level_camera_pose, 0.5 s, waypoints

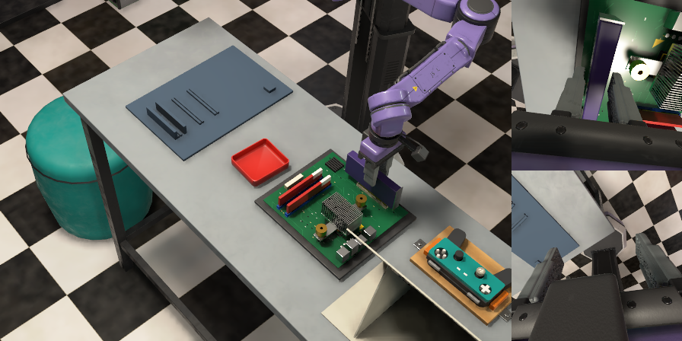R -257 992 1627, 0 100 0, -27 0 96, 94. L 269 1229 1023, 0 100 0, -76 0 -65, 31. Base. Camera 1325, 0 76 64, 100 0 0
R436748657500600500473500596094 L567807506500600500424500435031 B500500500

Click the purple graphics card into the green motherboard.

L575783505500600500424500435086
